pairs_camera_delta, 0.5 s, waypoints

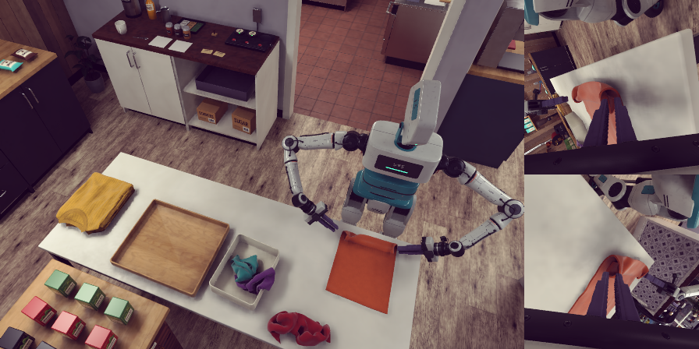R 380 282 1908, 75 59 31, 66 -62 -42, 12. L 712 389 1864, -78 15 60, 45 80 39, 12. Base. Camera 1721, -1 -64 -77

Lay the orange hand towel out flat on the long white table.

L: position x=+29 y=-10 z=-41 rotation rx=-11.4 ry=+5.1 rz=+5.7 | base forward=+0 left=+0 turn_left=+0.0
